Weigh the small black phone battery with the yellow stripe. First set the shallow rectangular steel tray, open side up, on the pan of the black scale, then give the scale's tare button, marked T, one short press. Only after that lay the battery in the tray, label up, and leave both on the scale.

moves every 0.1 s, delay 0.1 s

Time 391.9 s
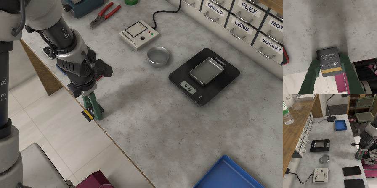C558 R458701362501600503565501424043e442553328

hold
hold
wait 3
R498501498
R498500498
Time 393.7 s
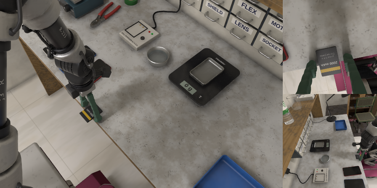C558 R457701361501600502565501424059e441552328

R498499498502500498500
R497499497502500497500
R496500497503499496500
R494500497504499495500
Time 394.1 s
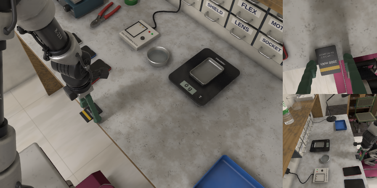C558 R456701360504600505566501424059e439552327

R494499497505500494500
R494499496505500494500
R494500496505500494500
R495501497505500494500
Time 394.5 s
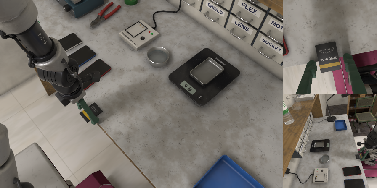C558 R454701359512599512566501425059e432551327

R495502498
R496503498
R498503499500500499500
R498503499
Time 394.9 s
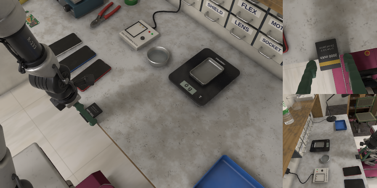C558 R453702358516598515566501425059e426552328

R498502499
hold
hold
hold
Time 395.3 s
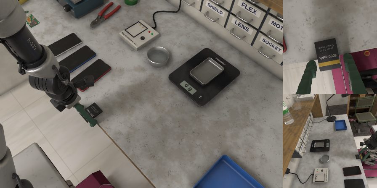C558 R453703358517597515566500425059e426553329

hold
hold
hold
R498500499500500500494
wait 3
